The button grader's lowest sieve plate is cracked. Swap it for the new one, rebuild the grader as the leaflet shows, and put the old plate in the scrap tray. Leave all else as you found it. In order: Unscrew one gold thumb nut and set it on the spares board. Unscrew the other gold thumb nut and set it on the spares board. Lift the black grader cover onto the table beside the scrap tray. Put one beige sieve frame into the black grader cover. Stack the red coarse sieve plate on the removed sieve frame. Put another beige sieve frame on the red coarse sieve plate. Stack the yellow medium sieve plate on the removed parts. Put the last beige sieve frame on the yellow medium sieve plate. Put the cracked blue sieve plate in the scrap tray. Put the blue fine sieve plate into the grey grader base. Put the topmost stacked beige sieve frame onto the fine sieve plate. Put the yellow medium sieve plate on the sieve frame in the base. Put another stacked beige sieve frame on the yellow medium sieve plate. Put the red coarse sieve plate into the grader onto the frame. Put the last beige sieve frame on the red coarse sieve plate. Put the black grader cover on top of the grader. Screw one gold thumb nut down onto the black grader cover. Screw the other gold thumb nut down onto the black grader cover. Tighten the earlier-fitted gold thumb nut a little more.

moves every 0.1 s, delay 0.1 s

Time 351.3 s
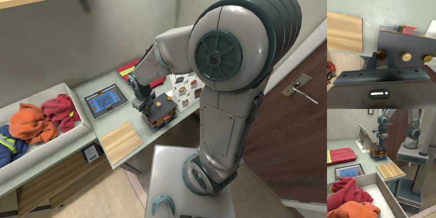C557 R479638338499600500560501580027e524521291 E506557

hold
hold
R500501500
R500502499
R500503499
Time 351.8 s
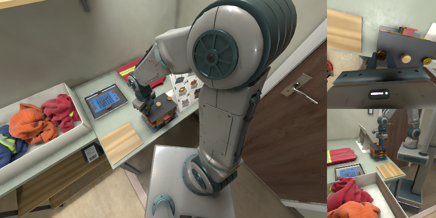C557 R479640338499600500558501581027e523521292 E506557

R501502500
hold
hold
R500500500
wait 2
R500500500
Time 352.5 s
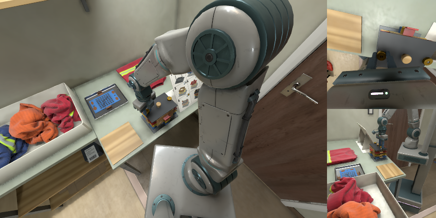C557 R479640338499600500558501581027e523521292 E506557

hold
R499501500
hold
R500501500
R500502500
R501503500
R500504500
R500505501
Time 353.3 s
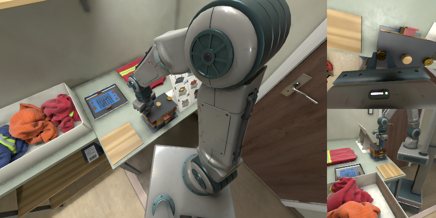C557 R479641338499600500558501581027e523521293 E506557

R500503500
R500503500
hold
R500502500
hold
